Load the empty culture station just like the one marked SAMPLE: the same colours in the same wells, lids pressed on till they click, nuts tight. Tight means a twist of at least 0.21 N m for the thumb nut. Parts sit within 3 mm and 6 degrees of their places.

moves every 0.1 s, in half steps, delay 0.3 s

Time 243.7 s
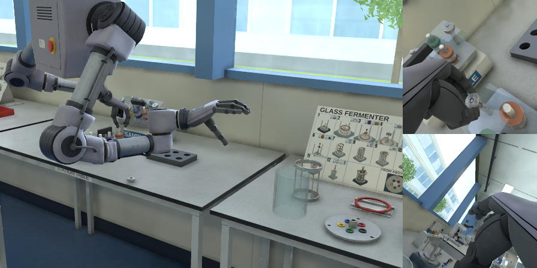C516 R525581559586550489550413494096t515488623i526605624m505606625r484606622l460602603e414582508 L410628732503600501420503440018t514468624i522433625m505438624r488457556l472460551e321563675

hold
L500500500500514500500
L498500500500530500500t505468485i498521492m500512494
L498502502500538500500t506469486m500512495
L500502502500540500500t505473489i498519494m500510496
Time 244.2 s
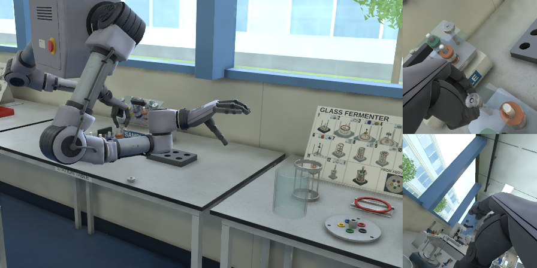C516 R525581559586550489550413494096t515488623i526605624m505606625r484606622l460602603e414582508 L410628732503600501420503440018t514468624i522433625m505438624r488457556l472460551e321563675

L500500500500538500500t505470487i498521493m500512495
L500500500500538500500i498521492
L500502500500538500500t504473489i498520493m500511496
L500500500500536500500t503480493i499517495m500507498
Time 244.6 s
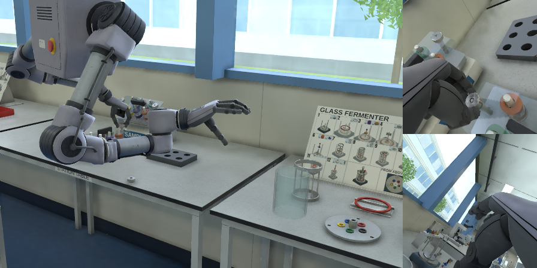C516 R525581559586550489550413494096t515488623i526605624m505606625r484606622l460602603e414582508 L410628733503600500407503464018t515468624i522433625m505438624r488457556l472460551e320556681

L500500500498522500500i499516495
Lt503477491i499518494m500509496
Lt503480493i499516495m500507497
Lt503479493
